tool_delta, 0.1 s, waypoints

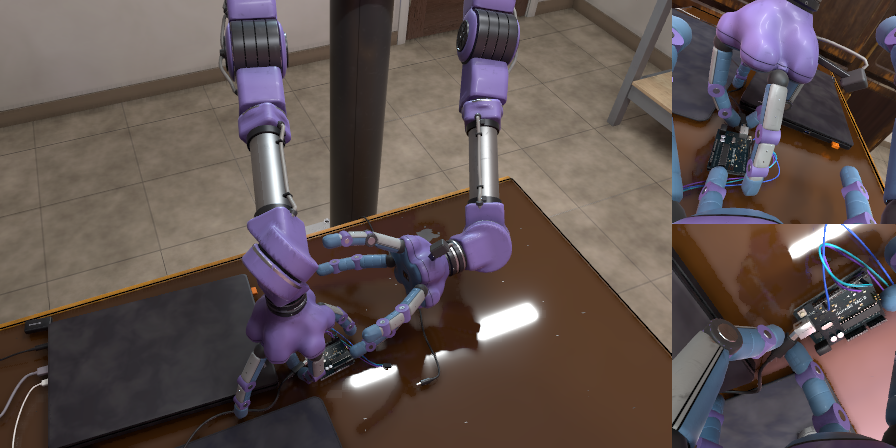R -58 884 502, 5 100 -3, 65 -5 -76, 5, tips 0 -13 178, 116 0 177, 2 12 178, -116 0 177. L 23 790 577, -92 7 -39, -21 -92 32, 195, tips 0 110 179, 110 0 179, 0 -111 178, -110 0 179. Camera 904, 0 73 69, 100 -1 0

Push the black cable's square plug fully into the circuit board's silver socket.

R500505500499500502495t501525482i501500500m496463471r499500500 L499499499500500500500t500500500i500500500m500500500r500500500
